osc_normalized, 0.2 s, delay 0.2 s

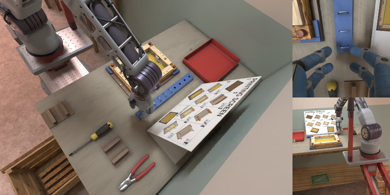R 881 160 903, 0 1 -100, 100 -2 0, 33, tips 18 -24 147, 18 24 146, -18 24 147, -18 -24 147. Base. Camera 1036 -15 1505, -27 35 -90, 65 75 10

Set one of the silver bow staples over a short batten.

[0.011, -0.010, -0.052, 0.000, 0.000, 0.000, 0.47, 0.000, 0.000, 0.000, 0.000, 0.000, 0.000, 0.000, 0.000, 0.000, 0.000, 0.000, 0.000, 0.000, 0.000, 0.000]
